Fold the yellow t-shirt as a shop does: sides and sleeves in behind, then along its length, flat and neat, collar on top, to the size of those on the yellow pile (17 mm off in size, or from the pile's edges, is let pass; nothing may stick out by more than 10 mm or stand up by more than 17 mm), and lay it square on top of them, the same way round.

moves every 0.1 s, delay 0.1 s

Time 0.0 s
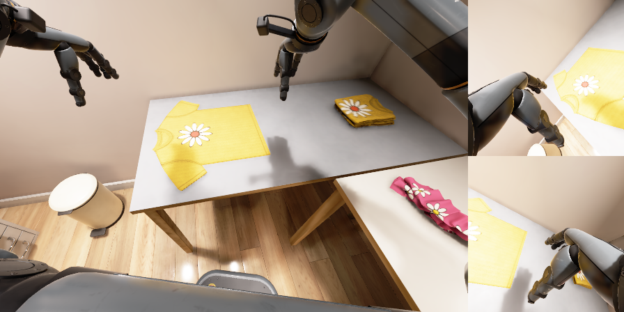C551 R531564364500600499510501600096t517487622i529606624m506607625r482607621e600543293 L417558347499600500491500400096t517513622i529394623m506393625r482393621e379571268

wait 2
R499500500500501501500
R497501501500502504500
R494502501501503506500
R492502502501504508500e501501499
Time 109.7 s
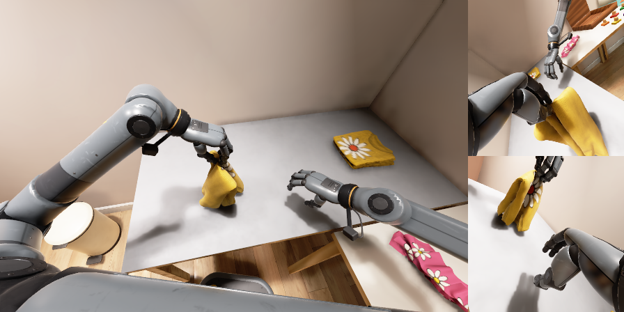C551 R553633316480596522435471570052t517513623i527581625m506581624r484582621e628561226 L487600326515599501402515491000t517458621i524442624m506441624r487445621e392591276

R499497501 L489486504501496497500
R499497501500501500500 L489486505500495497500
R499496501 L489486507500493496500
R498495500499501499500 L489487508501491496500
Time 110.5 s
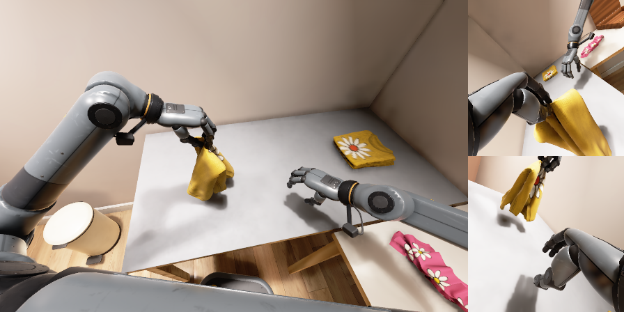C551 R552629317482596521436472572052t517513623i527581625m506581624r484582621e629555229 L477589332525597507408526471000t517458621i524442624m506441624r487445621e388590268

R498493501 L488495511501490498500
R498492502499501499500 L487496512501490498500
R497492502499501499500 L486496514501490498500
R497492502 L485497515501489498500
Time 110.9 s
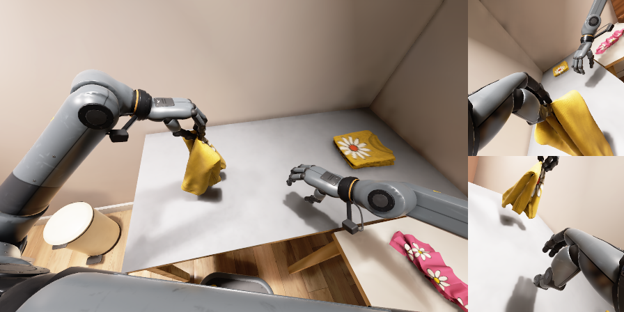C551 R551626317483597520437474573052t517513623i527581625m506581624r484582621e629551232 L472587337527596512414529459000t517458621i524442624m506441624r487445621e387591265

R498492501499501499500 L485497516501488498500
R498492501 L486497516502488498500
R497491502499501499500 L487498516502489498500
R496491502499501499500 L487498515501489499500
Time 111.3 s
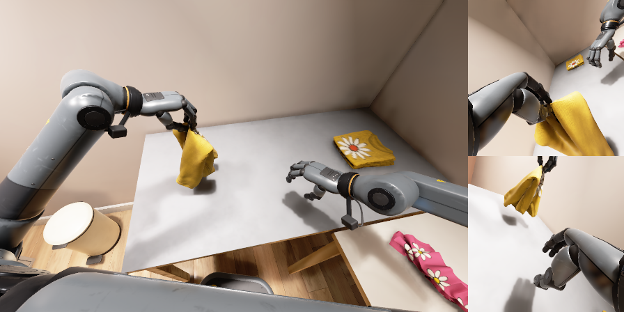C551 R550623318484597519438475574052t517513623i527581625m506581624r484582621e628547234 L465586344527594519423533445000t517458621i524442624m506441624r487445621e386591262

R496491502499501499500e501505498 L488499514500490499500
R495491501e501519493 L489500513501490499500
R492491500499500500500e500542488 L490500511501491500500
R497490502499501499500e496561482 L492499509500492500500
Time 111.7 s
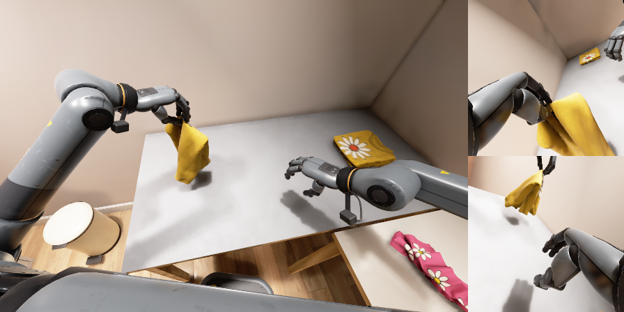C551 R548619319486597518438477575052t517513623i527581625m506581624r484582621e629549233 L460585350525594524433534434000t517458621i524442624m506441624r487445621e386591261

R501489503499503499500e490563483 L493499508500493500500
R501489503499503499500e486556489 L493500508501494500500
R498490502499502499500e485548496 L493501507500494501500
R497491502499501498500e486537501 L494500506500494501500
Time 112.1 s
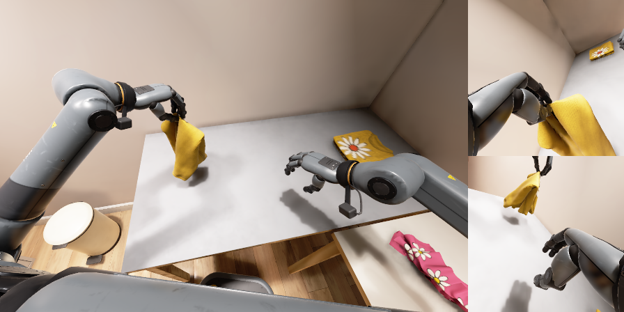C551 R547615320487598517441479578052t517512623i527581625m506581624r484582621e625575226 L457585354522594526440535428000t517458621i524442624m506441624r487445621e386592261

R498494501499501499500e491520503 L497499504
hold
hold
hold
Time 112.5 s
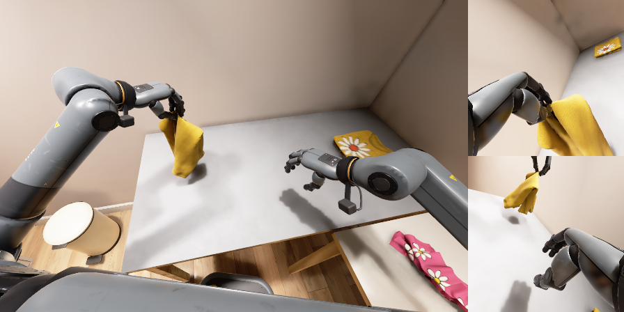C551 R547613320488598516441481579052t517512623i527581625m506581624r484582621e621585226 L456585356521594527442534426000t517458621i524442624m506441624r487445621e386591261

hold
hold
hold
hold
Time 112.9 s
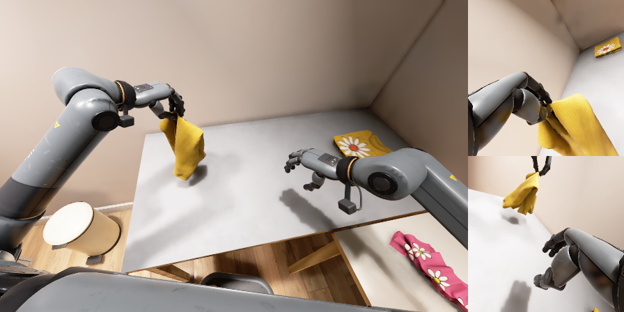C551 R547613320488598516441480579052t517512623i527581625m506581624r484582621e621584226 L456585356521594527442534426000t517458621i524442624m506441624r487445621e386591261

hold
hold
hold
hold
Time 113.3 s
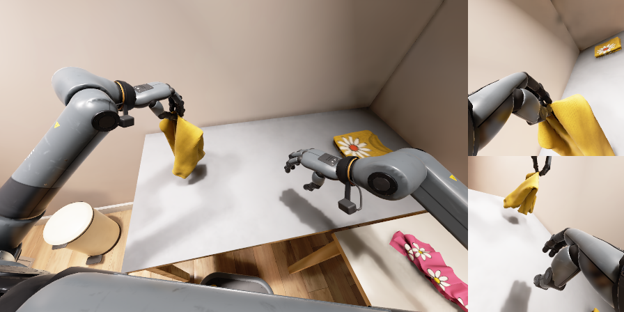C551 R547613320488598516441480579052t517512623i527581625m506581624r484582621e621584226 L456585356521594527442534426000t517458621i524442624m506441624r487445621e386591261

hold
hold
hold
hold
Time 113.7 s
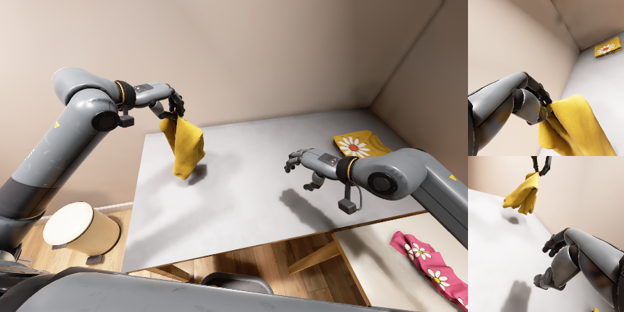C551 R547613320488598516441480579052t517512623i527581625m506581624r484582621e621584226 L456585356521594527442534426000t517458621i524442624m506441624r487445621e386591261

hold
hold
hold
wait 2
L497500500500497500500
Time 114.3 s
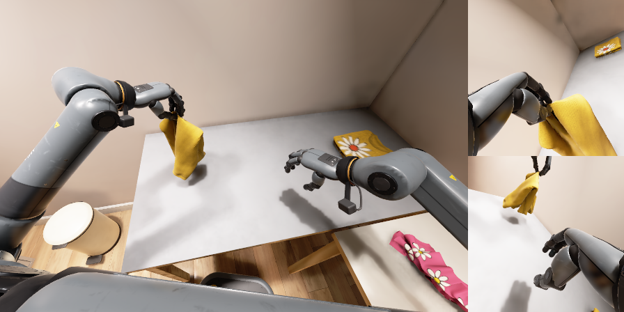C551 R547613320488598516441480579052t517512623i527581625m506581624r484582621e621584226 L456585356521594527442534426000t517458621i524442624m506441624r487445621e386591261

L494500500500494500500
L492500499500492499500
L490500499500492500500
L488500499500491500500
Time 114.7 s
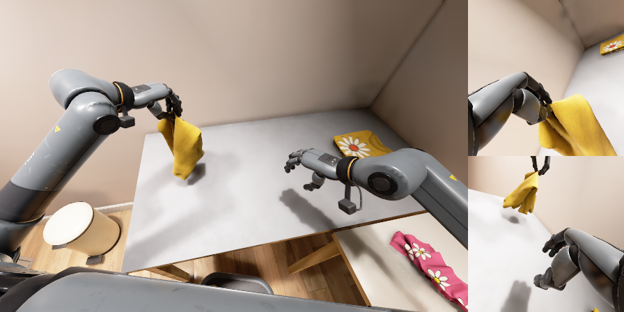C551 R547613320488598516441480579052t517512623i527581625m506581624r484582621e621584226 L453585356519594529448534422000t517458621i524442624m506441624r487445621e386592260

L486500500500489500500
L483500500499488500500
L481500500499487500500
L478499500500485501500
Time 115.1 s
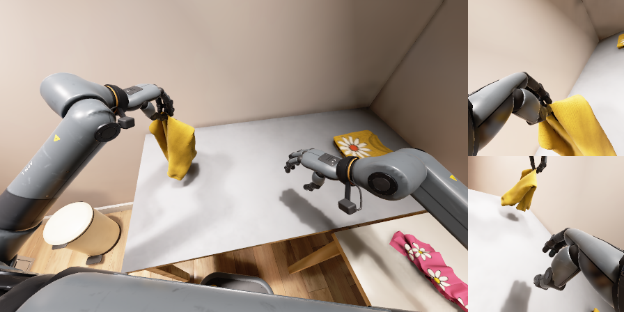C551 R547613320488598516441480579052t517512623i527581625m506581624r484582621e621584226 L447585355515594531461534414000t516458621i524442624m506441624r487445621e386593256

L476500500500484501500
L475500500499484500500
L474500499499484500500
L473500500499483501500
